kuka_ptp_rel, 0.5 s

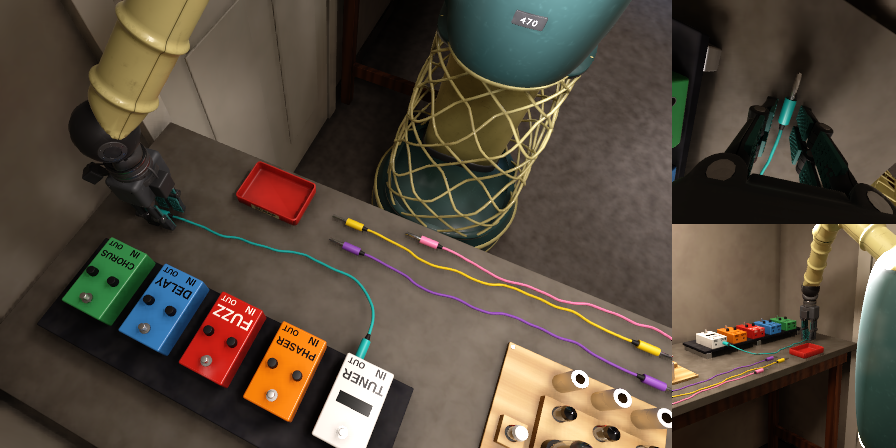R joints 128 5 -26 90 26 -43 44, 772 -504 881, 0 0 -100, -100 -10 0, 28. Torso joints 605. Camera 1002 -72 1575, -42 -17 -89, -39 92 1

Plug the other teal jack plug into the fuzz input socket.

PTP_REL {A1 -0.10, A2 0.06, A3 0.00, A4 -0.11, A5 0.00, A6 -0.03, A7 -0.01}
GRIP(24.2)
